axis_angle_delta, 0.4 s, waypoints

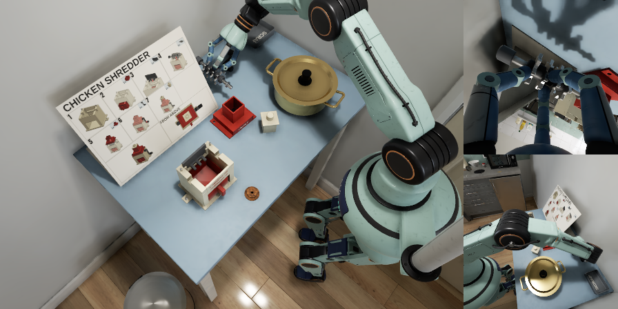R 555 -321 97, 49 52 -70, -79 60 -12, 25, tips 0 -24 146, 15 13 144, -13 14 143. Base. Camera 318 470 961, 11 -47 -88, -98 -21 0

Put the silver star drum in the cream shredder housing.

position: -5.8 4.1 4.8; rotation: -0.48 0.30 0.82 4.3; gripper: 0.9; thumb: 0.0 2.3 -1.2; index: -2.1 -1.6 -1.5; middle: 1.9 -1.7 -1.4
base: 0.0 0.0 0.0
